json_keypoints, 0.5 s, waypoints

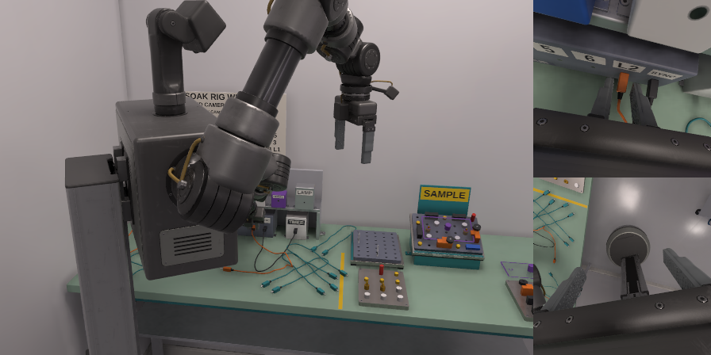R 456 -29 559, 0 0 -100, 0 -100 0, 110. L 456 682 59, 31 53 -79, 86 -50 0, 25. Base. Camera -119 -993 883, 33 88 -33, 94 -35 0
{"right": {"points": [455.8, -29.0, 678.6, 455.9, 36.1, 558.7, 455.9, -93.9, 558.6]}, "left": {"points": [419.2, 617.5, 153.3, 475.7, 670.3, 58.9, 437.0, 693.0, 59.0]}, "base": [0.0, 0.0, 0.000]}

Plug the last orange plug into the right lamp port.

{"right": {"points": [456.2, -28.5, 678.5, 456.2, 36.6, 558.6, 456.2, -93.4, 558.5]}, "left": {"points": [414.4, 549.3, 212.3, 455.0, 615.3, 117.3, 406.5, 626.4, 117.4]}, "base": [0.1, 0.0, 0.000]}
